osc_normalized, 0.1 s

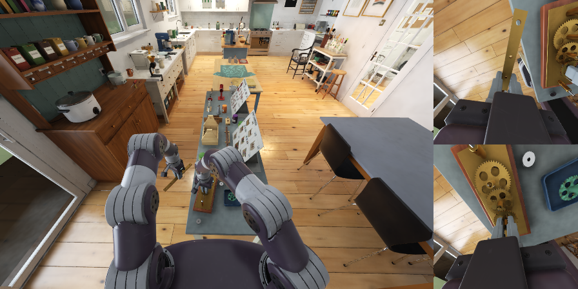R 448 70 84, 0 0 -100, -31 -95 0, 11. L 518 233 123, 0 0 -100, -55 -83 0, 18. Base. Camera 26 2 868, 72 0 -70, 0 -100 0

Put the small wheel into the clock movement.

[0.000, 0.000, -0.012, 0.000, 0.000, 0.000, 0.87, 0.000, 0.000, 0.000, 0.000, 0.000, 0.000, 0.85, 0.000, 0.000, 0.000]
